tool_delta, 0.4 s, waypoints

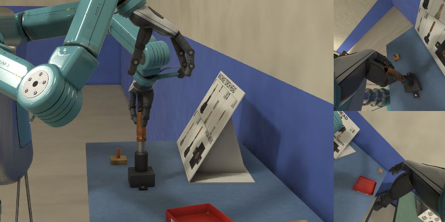R -13 169 1170, 0 100 0, 99 0 14, 96, tips 15 -12 123, 24 105 124, 6 106 125. L -64 359 1502, 1 100 1, 45 1 -89, 18, tips 15 -30 124, 24 -63 125, 5 -63 124. Base. Camera 545, 0 22 98, 100 -2 0

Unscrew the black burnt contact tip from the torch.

R501501500t500500500i499500500m499500500 L500500496500499495485t502482494i498509497m501507497 B500500500
